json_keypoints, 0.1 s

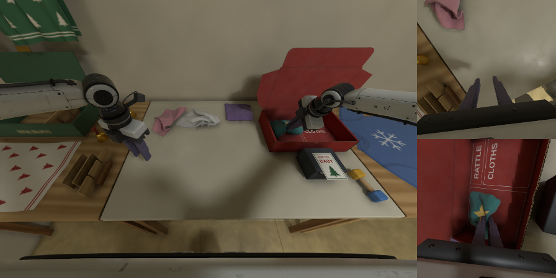R 624 -393 77, 40 0 -92, -91 1 -40, 7. L 435 245 120, -1 0 -100, -35 -94 0, 37. Base. Head 0 50. Camera 147 0 552, 64 0 -77, 0 -100 0
{"right": {"points": [575.6, -392.6, 186.5, 636.6, -393.2, 82.2, 611.5, -392.8, 71.1]}, "left": {"points": [435.3, 245.4, 240.4, 424.4, 218.6, 120.5, 444.8, 272.3, 120.4]}, "base": [0.0, 0.0, 0.000], "head": [-0.001, 0.872]}

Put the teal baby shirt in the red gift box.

{"right": {"points": [568.1, -393.6, 173.5, 621.6, -394.2, 65.3, 597.8, -393.8, 56.5]}, "left": {"points": [435.1, 245.4, 240.3, 424.3, 218.6, 120.3, 444.6, 272.3, 120.3]}, "base": [0.0, 0.1, 0.000], "head": [-0.002, 0.870]}
